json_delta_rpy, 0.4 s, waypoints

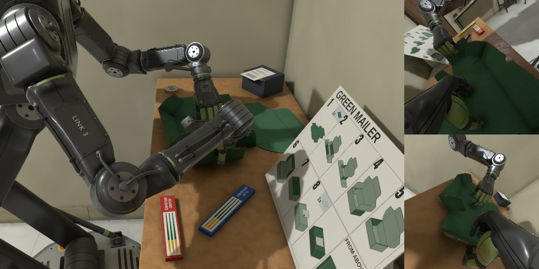R 440 -146 846, 2 12 -99, 17 98 12, 12, tips 16 20 107, 21 51 105, 6 44 73, -10 40 65, -21 40 59. L 450 73 817, 1 0 -100, -5 100 0, 60, tips 15 -9 124, 21 -84 125, 4 -85 125, -12 -85 122, -28 -87 109. Base. Camera 188 -946 1422, 21 83 -52, 97 -24 2

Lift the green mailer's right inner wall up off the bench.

{"right": {"position": {"x": 1.3, "y": 0.5, "z": -0.5}, "grip": 0.00, "thumb": {"thumb_x": 3.1, "thumb_y": 26.7, "thumb_z": -8.5}, "index": {"index_x": 2.3, "index_y": -18.5, "index_z": -9.7}, "middle": {"middle_x": 0.0, "middle_y": 0.0, "middle_z": -4.3}, "ring": {"ring_x": 0.0, "ring_y": 0.0, "ring_z": -4.3}, "little": {"little_x": 1.0, "little_y": 1.0, "little_z": -3.7}}, "left": {"position": {"x": -2.4, "y": 0.8, "z": -13.2}, "rotation": {"roll": 0.3, "pitch": 0.7, "yaw": 0.0}, "grip": 0.47, "thumb": {"thumb_x": 0.7, "thumb_y": -6.2, "thumb_z": 0.1}, "index": {"index_x": 0.0, "index_y": -1.9, "index_z": 0.0}, "middle": {"middle_x": -0.2, "middle_y": -2.5, "middle_z": 1.2}, "ring": {"ring_x": 0.0, "ring_y": 0.4, "ring_z": -0.8}, "little": {"little_x": 0.1, "little_y": 0.1, "little_z": 0.4}}}
